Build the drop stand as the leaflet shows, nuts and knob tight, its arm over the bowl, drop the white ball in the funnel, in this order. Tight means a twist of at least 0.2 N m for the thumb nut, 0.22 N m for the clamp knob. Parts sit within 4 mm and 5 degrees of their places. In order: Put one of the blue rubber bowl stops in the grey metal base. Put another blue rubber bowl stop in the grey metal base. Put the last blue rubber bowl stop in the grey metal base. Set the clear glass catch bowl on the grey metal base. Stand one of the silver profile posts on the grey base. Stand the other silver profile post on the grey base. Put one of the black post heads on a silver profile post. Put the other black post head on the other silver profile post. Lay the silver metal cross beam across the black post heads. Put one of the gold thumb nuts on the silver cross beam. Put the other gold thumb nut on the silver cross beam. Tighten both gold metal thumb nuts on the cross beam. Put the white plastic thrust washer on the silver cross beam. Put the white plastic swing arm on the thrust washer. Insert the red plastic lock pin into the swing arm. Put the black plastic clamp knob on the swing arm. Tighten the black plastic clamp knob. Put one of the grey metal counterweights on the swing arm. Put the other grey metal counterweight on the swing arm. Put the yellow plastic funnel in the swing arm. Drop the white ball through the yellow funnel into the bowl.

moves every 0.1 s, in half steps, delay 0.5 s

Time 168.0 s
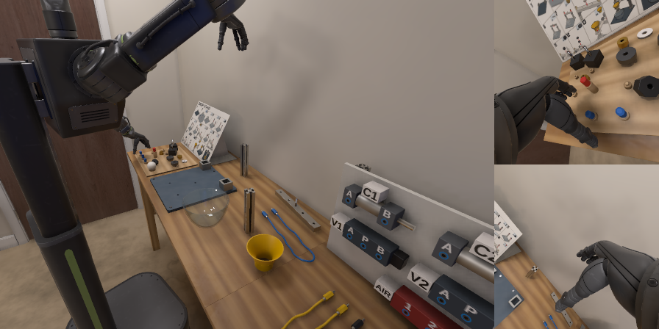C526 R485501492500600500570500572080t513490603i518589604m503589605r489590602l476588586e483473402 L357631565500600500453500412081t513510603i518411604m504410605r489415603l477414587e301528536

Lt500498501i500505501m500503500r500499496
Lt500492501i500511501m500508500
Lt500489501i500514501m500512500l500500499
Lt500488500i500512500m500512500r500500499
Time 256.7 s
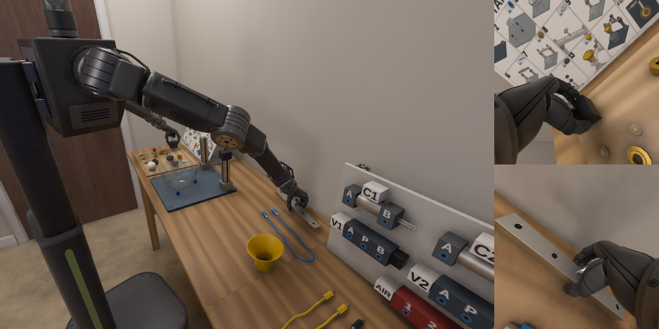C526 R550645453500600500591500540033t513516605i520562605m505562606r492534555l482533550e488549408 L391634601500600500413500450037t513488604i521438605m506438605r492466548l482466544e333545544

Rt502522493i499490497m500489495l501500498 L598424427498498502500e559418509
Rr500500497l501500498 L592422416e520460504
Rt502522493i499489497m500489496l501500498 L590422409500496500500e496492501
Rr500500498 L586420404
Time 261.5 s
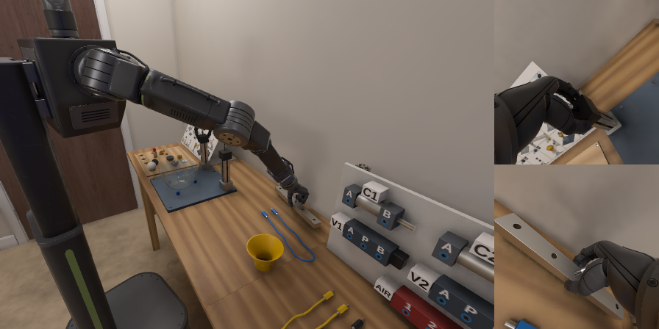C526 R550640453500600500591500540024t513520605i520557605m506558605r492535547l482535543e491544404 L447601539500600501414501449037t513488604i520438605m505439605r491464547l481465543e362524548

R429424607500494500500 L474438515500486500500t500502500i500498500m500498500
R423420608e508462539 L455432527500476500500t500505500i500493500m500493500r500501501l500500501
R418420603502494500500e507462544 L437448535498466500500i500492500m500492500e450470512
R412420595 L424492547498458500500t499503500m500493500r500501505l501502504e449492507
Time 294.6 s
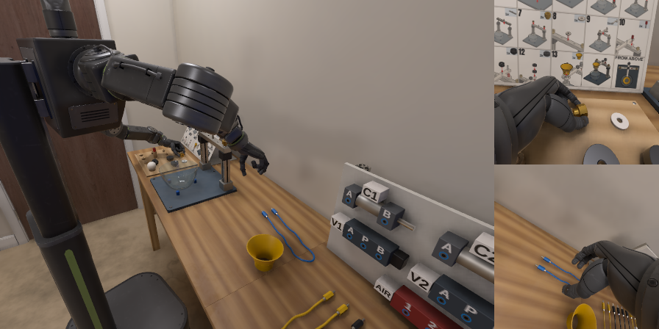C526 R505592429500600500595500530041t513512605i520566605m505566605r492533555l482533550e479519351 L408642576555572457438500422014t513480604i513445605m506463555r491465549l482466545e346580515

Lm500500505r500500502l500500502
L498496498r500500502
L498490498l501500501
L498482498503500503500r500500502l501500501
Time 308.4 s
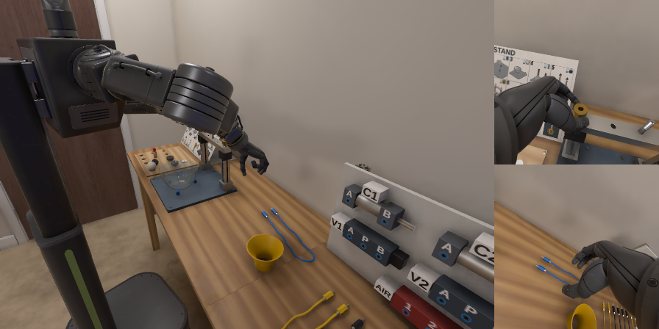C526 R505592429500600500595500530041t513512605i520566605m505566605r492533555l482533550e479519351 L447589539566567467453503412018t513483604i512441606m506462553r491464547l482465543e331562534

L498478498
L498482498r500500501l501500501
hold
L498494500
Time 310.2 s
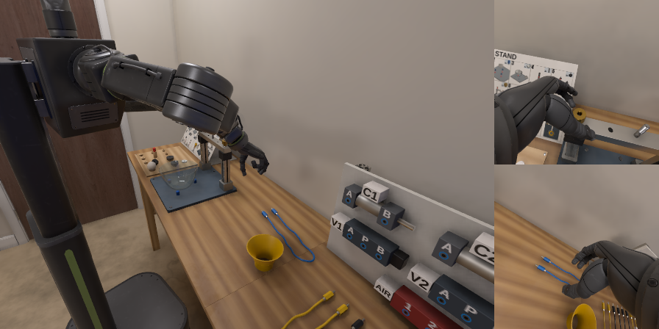C526 R505592429500600500595500530041t513512605i520566605m505566605r492533555l482533550e479519351 L447585539566567467453503412068t513505605i518416606m504434604r491467556l482467550e331560535

R492496508500488500500t500506500m500498500 L498496500503490507500t500486502i500509501m500510500
R488494518500476500500t501518496i499491498m500492498r500501498l500500499 L498494498505480513500t500484501i500511500m500512500
R486492526500464500500t500504499i499497500m500498500r500501500l500499500 L499490496508470518500i500508499m500512500
R483490533500456500500t499496500i500501500r500500501 L499488496509464523500t500492499m500512500e552516495
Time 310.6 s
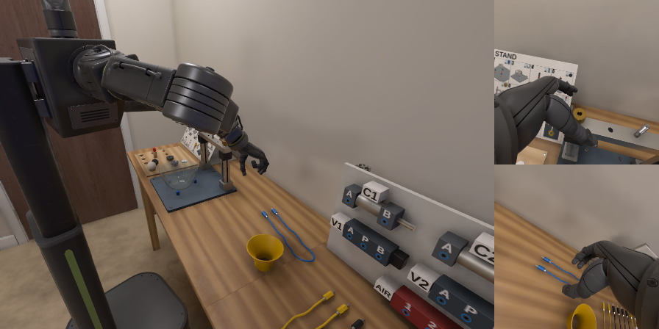C526 R505592429500600500595500530041t513512605i520566605m505566605r492533555l482533550e479519351 L447585539566567467453503412081t513510603i520412605m505410605r491467556l482467550e331560535

R484490535500454500500l500500501 L499486494509462524500t500494500i500506499m500512500
R485490531500460500500 L499488496505466522500t500493500i500511500m500511500
R489492524500468500500m500501500 L499490496504474517500i500511500m500505500
R488494518502476500500 L498494498503480515500i500505500m500503500e541498501
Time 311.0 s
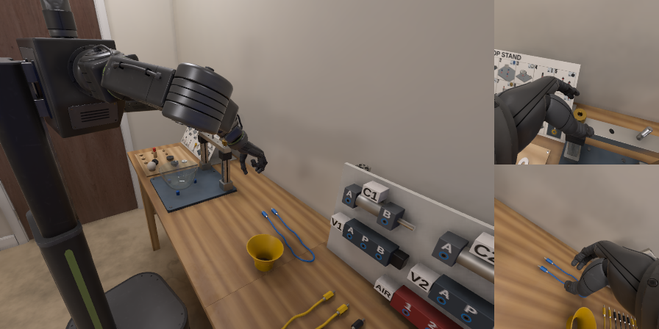C526 R504592430500600500594500535029t513520604i520561605m505563605r492534555l482533550e478519351 L447585539566570471457502410065t513498605i520421607m505419605r491467556l482467550e332561534

R489496514502480500500 L512490484502488511500t500501500e547446539
R489496514502480500500 L507492487499486512500t501491499i500504500m500506499r500500499e556362582
R490496516500476500500 L501494494499482514500t500499500i500501500m500501500e572290600
R489494520500472500500 L490498508500474518500t501488498i499506499m500505498l500500499e587266578
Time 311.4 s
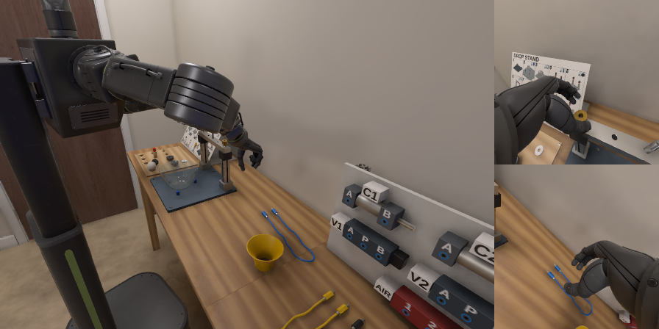C526 R502590436500600500581500559033t512516604i520562605m505562605r492534556l482533550e479519351 L447583539560579488478503403041t513488605i520433605m505435605r491467556l482467550e340564533

R487494524500468500500 L486496515499470522500t500502500i500499500m500498500l500500501e598282540
R486492528500462500500e507494508 L489492514498464526500i500499500l500500501e610304502
R483490531502456500500e511498515 L492488508498460528500r500500501e618332477
R482490535502452500500 L495486505497458530500e614360455
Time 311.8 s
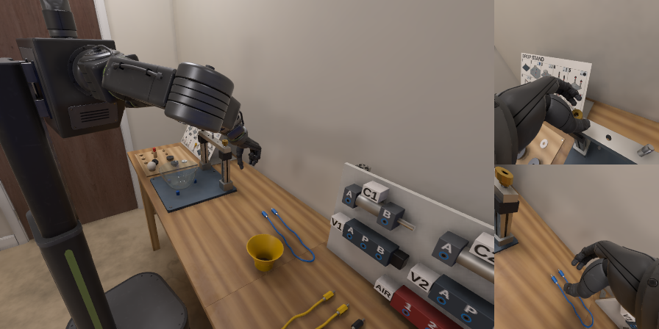C526 R500590439500600500573500568034t512516604i520562605m505563605r492534556l482533550e479519352 L449582536555583494485502401032t513483604i520438605m505439605r491467555l482467550e348557538

R480490537502450500500 L500484502497458530500e604390445
R481488539500450498500 L500484500493458531500e593414441
R479488540500450498500 L502486498491458531500e583432438
R479486540500450500500 L500486498489458530500e575446439
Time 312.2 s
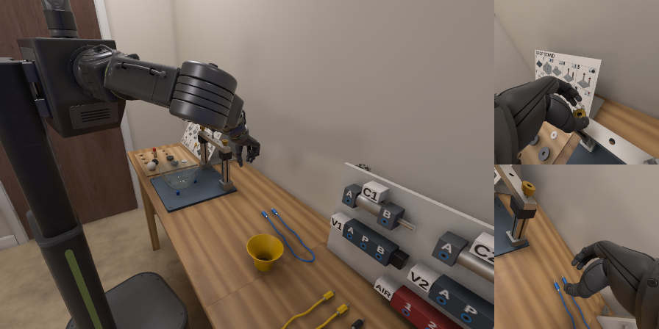C526 R499589443500600500559500581034t512516604i520562605m505563605r492534556l482533550e480518353 L448582537546589501501501400032t513482604i520438605m505438605r491467555l482467550e363523548

R479486538502450500500 L500488498488458528500e569458439
R479486538502450500500 L500488498486458526500e562466440
R479486538502450500500 L502490498484458525500e561474438
R479486538500450500500 L502494498485462523500e556484441
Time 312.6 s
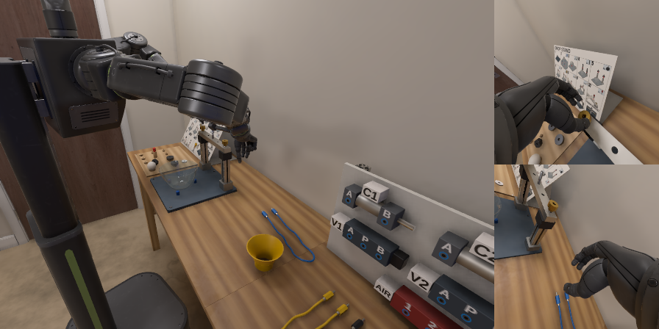C526 R496588448500600500537500593034t512516604i520562605m505563605r492534556l482533550e483518356 L447581538532594509522501402034t513484604i520438605m505438605r491467556l482467550e379503540

R479488538500450500500 L502498500486466519500e550494448
R477488538500450500500 L502504500489476514500
R477490540500450500500 L500508500492484508500e526512477
R479488540500448500500 L498508500e515510487
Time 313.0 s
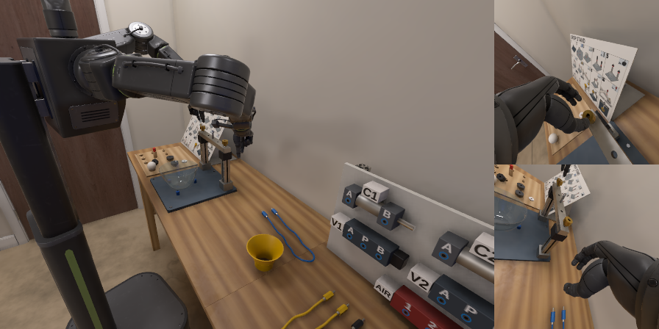C526 R493586455500600500507500600034t512516604i520562605m505563605r492534556l482533550e486516362 L447579538513599507547501412034t513484604i520438605m505438605r491467556l482467550e391495531

R479488540502448500500
R479488538502448500500
R477490538502450500500
R478490536500450498500
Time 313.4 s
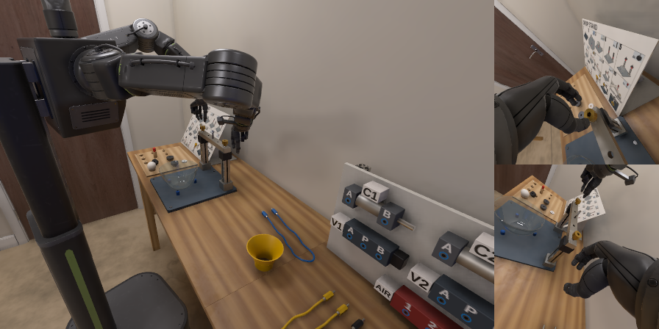C526 R491584461500600500482500598034t512516604i520562605m505563605r492534556l482533550e490514370 L447579538502600502561500421034t513484604i520438605m505438605r491467556l482467550e398492522

R479490538500450498500
R479490538500450498500
R479490540500450500500
R479488540500450500500
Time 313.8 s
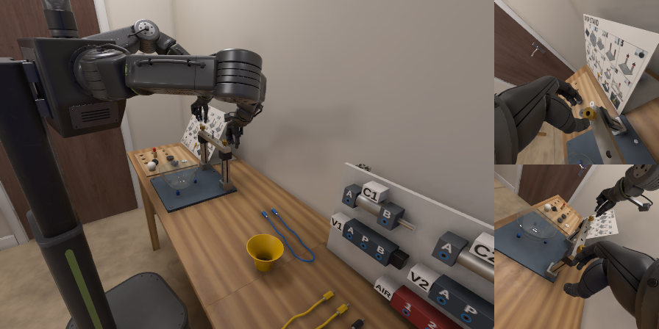C526 R488583468499600500451500587034t512516604i520562605m505563605r492534556l482533550e493513379 L448580538500600500564500423034t513484604i520438605m505438605r491467556l482467550e400493521

R479486538500450500500
R477486538500450500500
R478488536500450500500e499500578
R477490538500450500500e495494581
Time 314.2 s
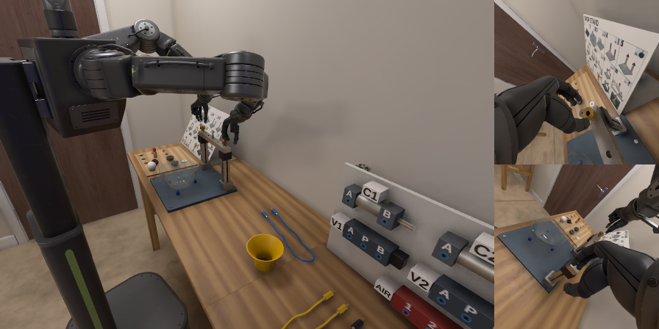C526 R485581474500600500428500570034t512516604i520562605m505563605r492534556l482533550e495515389 L448580538500600500564500423034t513484604i520438605m505438605r492467556l482467550e400493521

R477490538500450500500e488492581
R480494537500454500500e489500579
R481500533500458498500e487504571
R485506523500470498500
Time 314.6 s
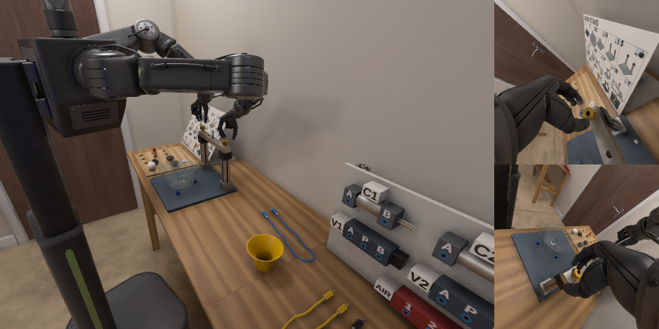C526 R482579481500600500412500547034t512516604i520562605m505563605r492534556l482533550e496516400 L448580538500600500564500423034t513484604i520438605m505438605r491467556l482467550e400493521

R489510514500480498500
R494510507
hold
hold
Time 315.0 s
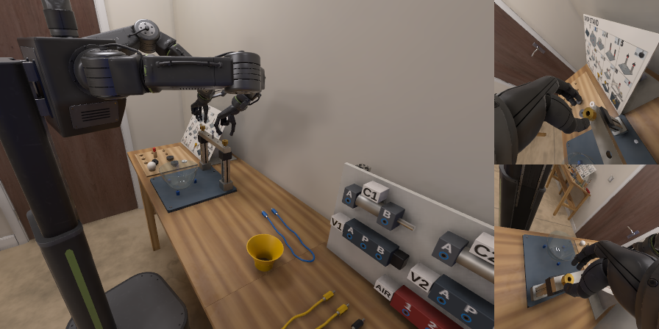C526 R479578487499600500402499521034t512516604i520562605m505563605r492534556l482533550e495515413 L448580538500600500564500423034t513484604i520438605m505438605r492467556l482467550e400493521

hold
R496498499
hold
L496500499
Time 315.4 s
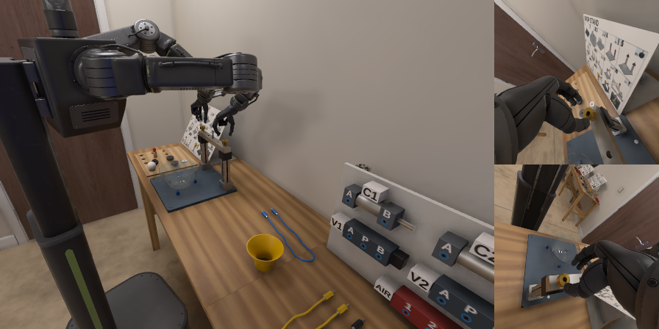C526 R478580490500600500400500509034t512516604i520562605m505563605r492534556l482533550e494516419 L447580538500600500564500423034t513484604i520438605m505438605r491467556l482467550e400493521

hold
L494500499
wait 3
R500506500 L498506502
R502516500 L498516502
R502532500 L498530502e505532507
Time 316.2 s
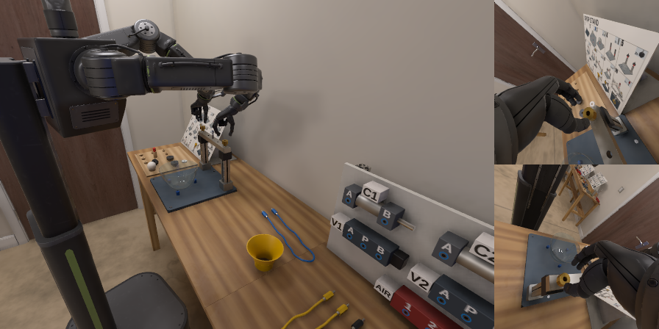C526 R478580490500600500400500509034t512516604i520562605m505563605r492534556l482533550e494516420 L447580538500600500564500423034t513484604i520438605m505438605r491467556l482467550e400493521

R502540500 L498538500e506542510
R498540500 L496538499e506542510
R498530500 L496530499e505530505
R496518499 L496518499e503522505
hold
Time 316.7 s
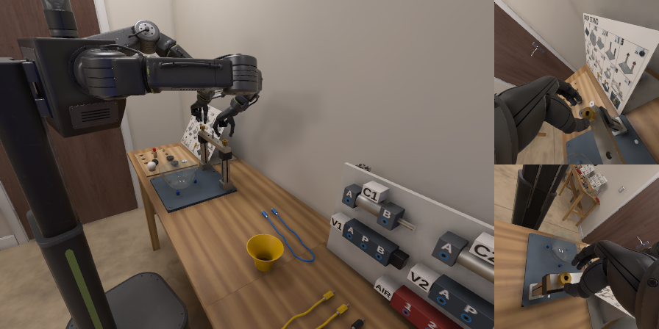C526 R478582490500600500400500509034t512516604i520562605m505563605r492534556l482533550e493517420 L447582538500600500564500423034t513484604i520438605m505438605r492467556l482467550e400494521

hold
hold
R498498500500502500500t500503500i500498500m500498500 L497500497t500497500i500502500m500502500
R498498500500504500500t500508500i500492500m500492500 L497500497500504500500t500492500i500508500m500508500
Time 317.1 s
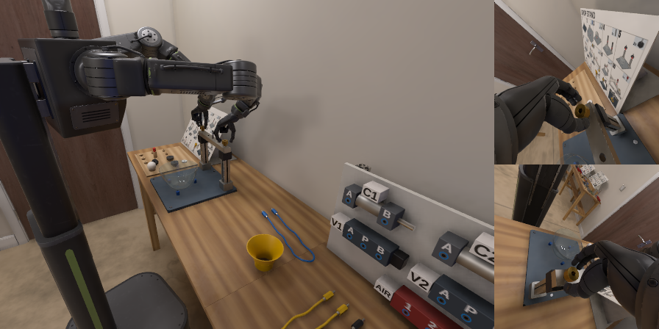C526 R478588490500600500400500509034t512516604i520562605m505563605r492534556l482533550e493520421 L447588538500600500564500423034t513484604i520438605m505438605r491467556l482467550e401499522

R498498500500510500500t500504500i500496500m500496500 L497500497500510500500t500496500i500505500m500504500
R496498499500516500500t501510498i499496499m500496499r500500499l500500499 L496500499500516500500t500490498i500505499m500504499r500500499l500500499
R497498497500530500500t502522493i499491497m499491496r500500497l500500498 L496498499500530500500t502477492i499510497m500509496r500500497l500500498
R497498497500548500500t504533485i498484495m499485493e510494465 L496498499500548500500t504466484i498516494m499516493l501500498
R497498497500578500500t505532484i498483494m499483493l501500498 L496498499500578500500t504467484i498518494m499516493r500500497l501500498e465480529
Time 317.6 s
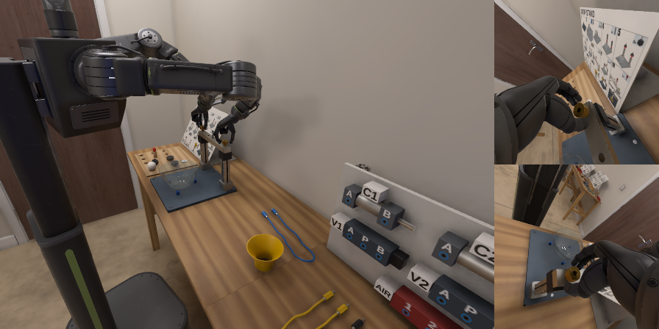C526 R478589490500600500400500510033t512516604i520562605m505562605r492534556l482533550e493521421 L447588538500600500564500423033t513483604i520438605m505438605r492467556l482467550e401500523

R496498499500606500500t505532484i497481494m500482493r500500498l501501498 L496498499500606500500t503470486m500515494l501500498e438500560
R496498499500624500500t504528486i497483494m500483493r500500498 L496498499500624498500t503469485i497519493r500500498e410518585
R496498501502628500500t505531484i497481493m500482492r500500498l500500498 L498498500498628498500t503467483i497519493m500515493r500500498l500500498e399526586
R496498501502608500500t505532483r500500498l500500498 L498498500498610498500r500500498e406530572
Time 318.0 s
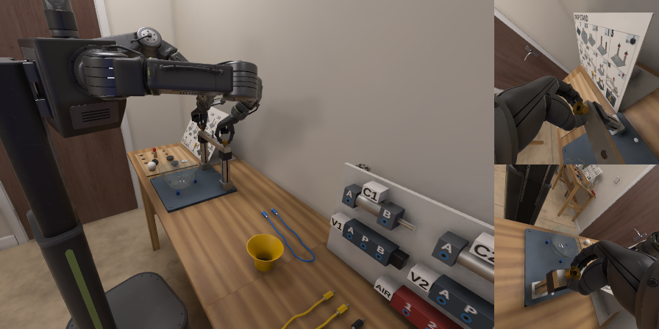C526 R478589490500600500402500521018t512526603i520556604m505557604r492534554l482533549e493521419 L447589538500600500555500416018t513475603i520444605m505445604r492467554l482467549e400499523

R496498501504584501500r500500498 L498498500500586498500r500500498l500500498e422534555
R496498499502566500500i497482493r500500498l500500498e485412531 L498498500500566498500e431536544
R497498497502558502500e484428533 L498498500500558498500t502470485i497518493m501513493r500499498l500499498e437536537
R493500496500560502500e498490502 L498498500498560498500t501477491i497514495m502510496e437532533
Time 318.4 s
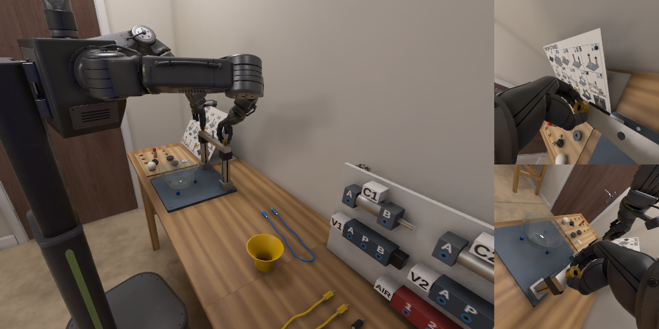C526 R479589490501600499429501571016t512526603i520555605m505556604r492534551l483534547e496517409 L447589538499600500500500400017t514474604i520444605m505446604r492467552l482467547e392497530

R490500498498580502500r500501499l500501499e514572462 L498500500498582500500e428528531
R496498499500606500500 L498500498498606500500r500499499l500499499e424524528
R506496501502628498500t508533483i497484494 L499500496500624500500t501476490e427512523
R509496504505634497500 L497500495498628500500t503472488i499515495m499512495r500499499e450500514
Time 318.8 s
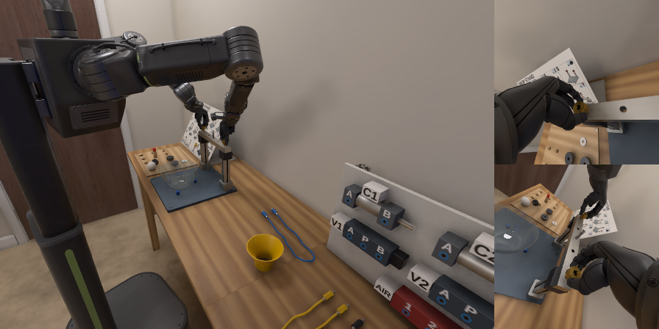C526 R478589490501600500471500596016t512526603i520555605m506556604r492534549l482534544e495504407 L447589538500600500453500412016t514474603i520444605m503446604r492467549l482467545e378502541

R505496505503618497500t510534482r499501499 L496500499498614498500t503469485i498517494m499514494r500499499
R502496502503600497500e492522566 L498500502499596496500t504466482i498519493m499516492e500484498
R500498500500584498500e490502572 L502498502501580496500r499499500
R498498498500586498500e481474588 L502498500500582498500e498522502
